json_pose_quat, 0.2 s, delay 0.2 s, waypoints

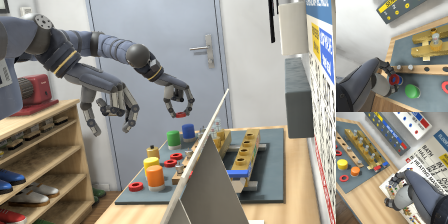R 458 -220 214, 0 1 -100, 98 20 0, 40, tips 15 19 124, 24 74 125, 7 74 125, -10 40 66, -22 39 59. L 533 300 114, 0 0 -100, -90 -44 0, 27, tips 15 -25 124, 23 -67 125, 6 -68 125, -10 -40 58, -21 -40 53. Base. Camera 688 -990 399, -15 97 -21, 98 12 -14
{"right": {"position": [0.458, -0.220, 0.214], "rotation": [0.001, -0.631, -0.775, -0.003], "gripper": 0.040, "thumb": [0.015, 0.019, 0.124], "index": [0.024, 0.074, 0.125], "middle": [0.007, 0.074, 0.125], "ring": [-0.010, 0.040, 0.066], "little": [-0.022, 0.039, 0.059]}, "left": {"position": [0.533, 0.300, 0.114], "rotation": [0.001, -0.849, 0.529, 0.000], "gripper": 0.027, "thumb": [0.015, -0.025, 0.124], "index": [0.023, -0.067, 0.125], "middle": [0.006, -0.068, 0.125], "ring": [-0.010, -0.040, 0.058], "little": [-0.021, -0.040, 0.053]}, "base": [0.000, 0.000, 0.000]}

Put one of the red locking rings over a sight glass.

{"right": {"rotation": [-0.003, -0.635, -0.772, -0.003], "gripper": 0.041, "thumb": [0.014, 0.019, 0.123], "index": [0.024, 0.075, 0.125], "middle": [0.007, 0.074, 0.124], "ring": [-0.010, 0.041, 0.066], "little": [-0.021, 0.039, 0.059]}, "left": {"position": [0.592, 0.228, 0.145], "rotation": [0.000, -0.757, 0.654, 0.000], "gripper": 0.013, "thumb": [0.016, -0.035, 0.122], "index": [0.023, -0.062, 0.124], "middle": [0.006, -0.062, 0.123], "ring": [-0.010, -0.041, 0.057], "little": [-0.021, -0.041, 0.051]}}
